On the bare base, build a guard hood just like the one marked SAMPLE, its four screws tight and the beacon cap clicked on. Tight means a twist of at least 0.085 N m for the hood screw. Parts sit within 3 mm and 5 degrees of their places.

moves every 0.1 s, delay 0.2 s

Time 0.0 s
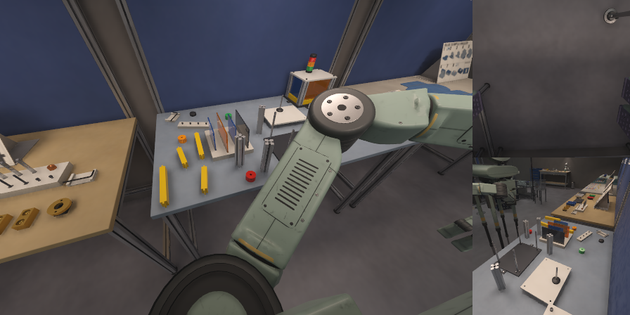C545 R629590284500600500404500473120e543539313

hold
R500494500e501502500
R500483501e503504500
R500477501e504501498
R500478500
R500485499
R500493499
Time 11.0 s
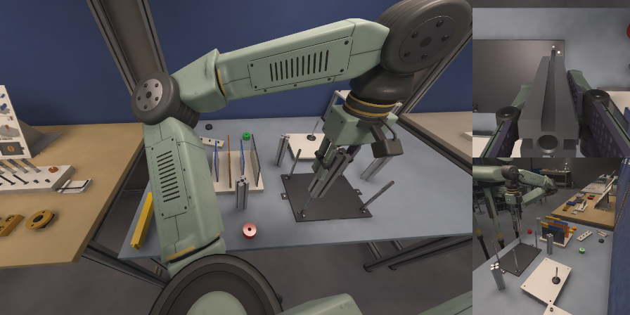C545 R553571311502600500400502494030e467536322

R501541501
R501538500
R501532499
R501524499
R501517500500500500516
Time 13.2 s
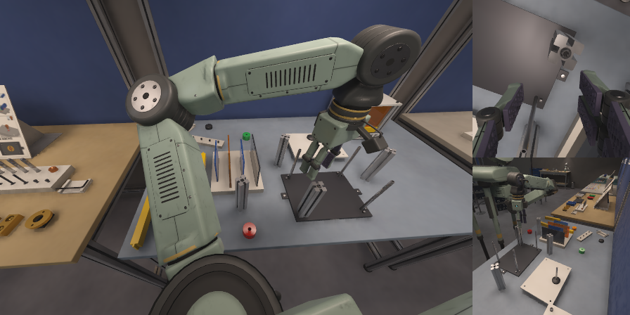C545 R553575320501600500410501457054e464536321

R493497537500450501500e501499500
R493498536500449501500e502497499
R495500536501450500500e504502503
R495501537501449500500e505502503
R495504536500451500500e506497500
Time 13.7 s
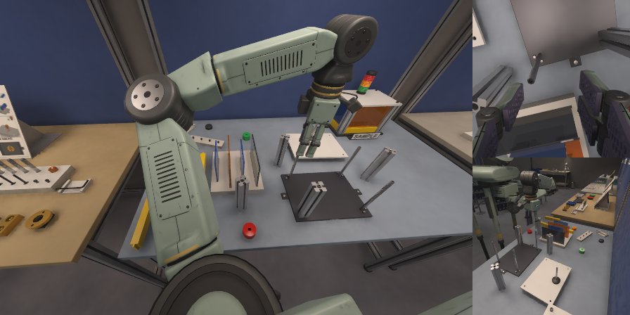C545 R549573342500600500489500401054e464536321

R494505537501450500500e507503504
R494504536501451500500e507505506
R495505533500456500500e508501504
R496508526500465500500
R498510516501477500500
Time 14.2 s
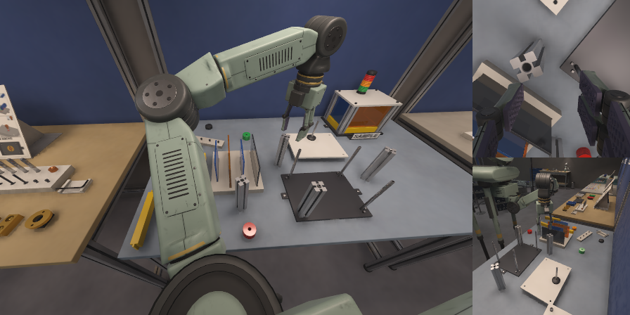C545 R546575361500600500573500431054e468537323

R499507507501488500500
R500503502
hold
hold
hold
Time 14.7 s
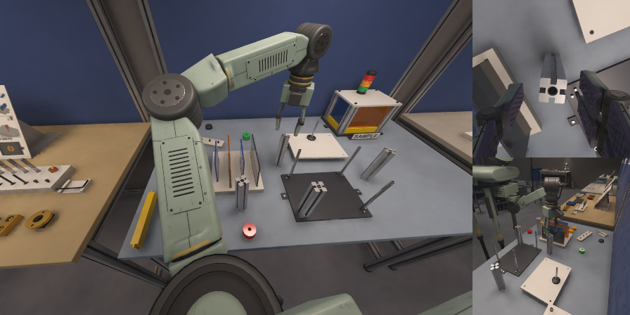C545 R545578369500600500593500464054e469537324

R500513496500505500500
R500528493500509500500
R499539495500507500500
R500542497
R500537499
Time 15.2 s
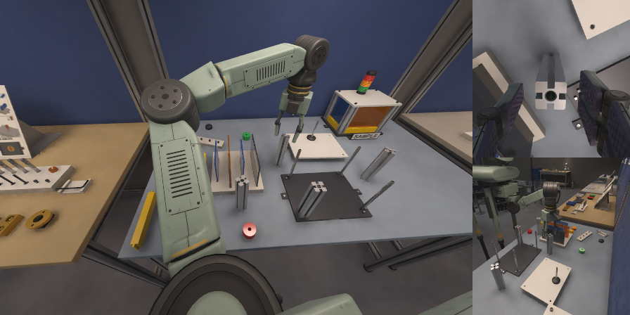C545 R545586367500600500590500456054e467539324

R500528500
R499516500
hold
hold
R501500500500500500466
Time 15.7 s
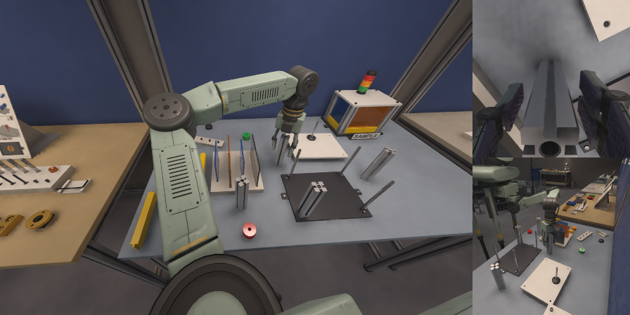C545 R544601367500600500590500456054e464547326

hold
R500500500
hold
hold
hold
hold
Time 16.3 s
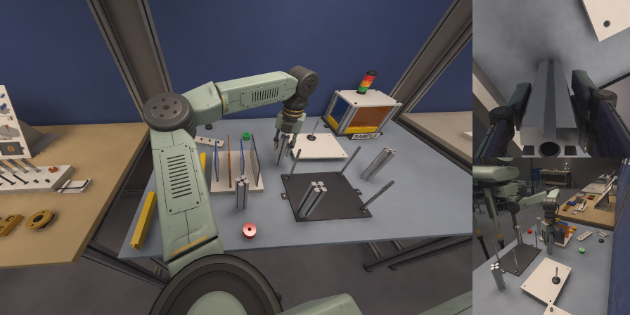C545 R544601367500600500590500456039e464547326

hold
R500498500
R500488501
R500477501
R500472500
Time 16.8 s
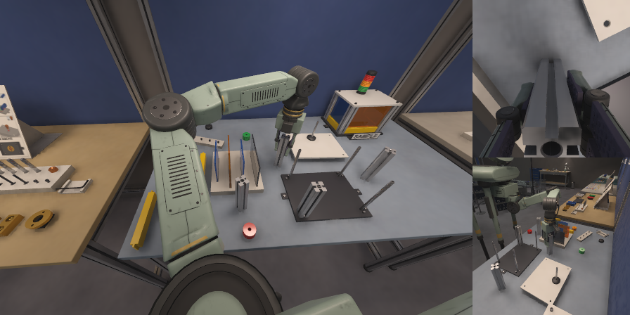C545 R544601367500600500590500456030e464547326

R500474500
R500484499
hold
hold
hold
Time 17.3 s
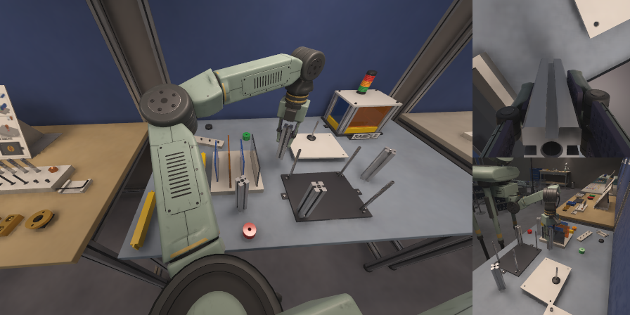C545 R544589367500600500590500456030e466542325

R501484495500496500500
R503467490500491500500
R504453486500488500500e506484494
R505448484500486500500e508488496
R504446483500485500500
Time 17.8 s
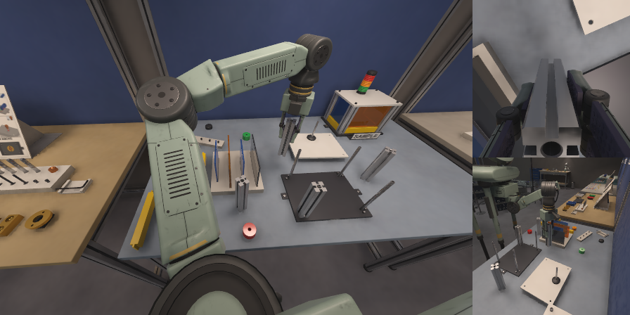C545 R545581364500600500593500463030e466538323

R505449481500484500500
R510461472500481500500e509486494
R513477465499479500500e505493496
R510495471499484500500e500496497
R505506482499490500500e497503501
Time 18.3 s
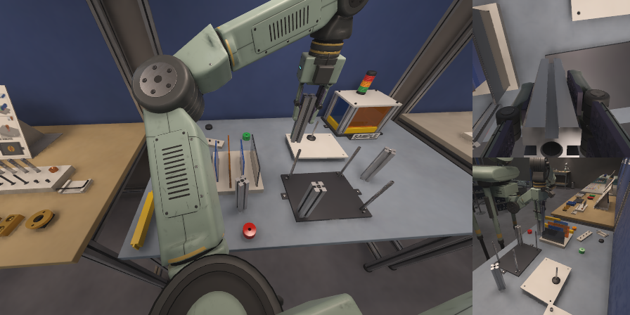C545 R549556352500600500600500494030e471529320

R502508492e497507504
hold
R500500500500500500500
R500499500
hold
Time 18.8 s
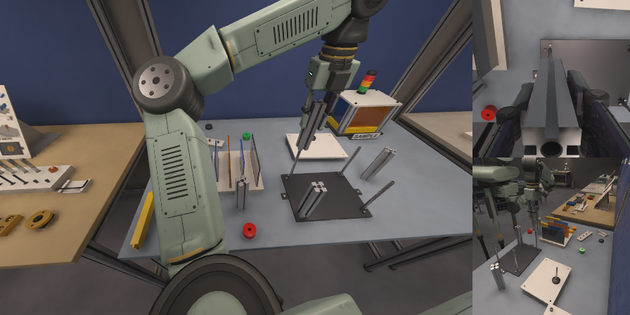C545 R551558346500600499600500507030e471529320

R500502500
R499504500
R499505500
R499505500
R499506500
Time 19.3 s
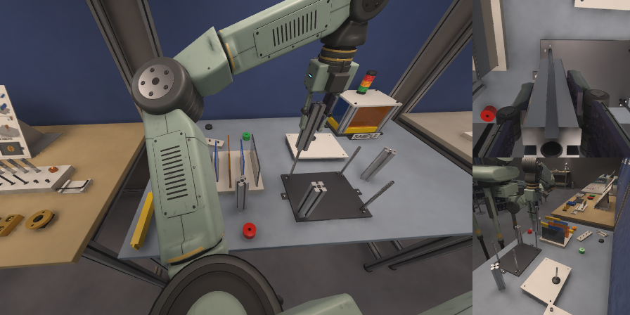C545 R551559346500600500600500507030e470530320

R500506500
hold
hold
hold
R500515500
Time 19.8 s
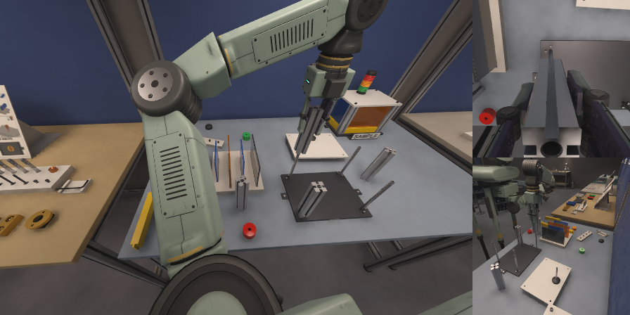C545 R551562346500600500600500507030e469531320

R500531500
R500541501
R500542501
R500544501
R500543501e493522508
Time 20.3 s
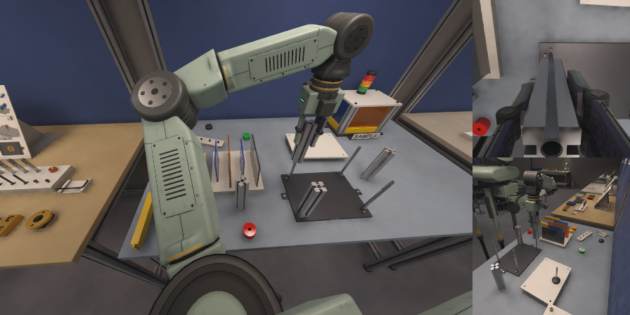C545 R551573346500600500600500507030e467535322

R500538501e495520507
R501531501
R501524501
R500517501499500500516
R500509501
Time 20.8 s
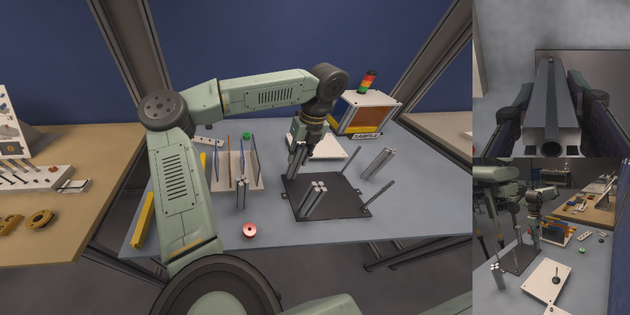C545 R551595346500600500600500507030e464545325

hold
hold
hold
R500500500
hold
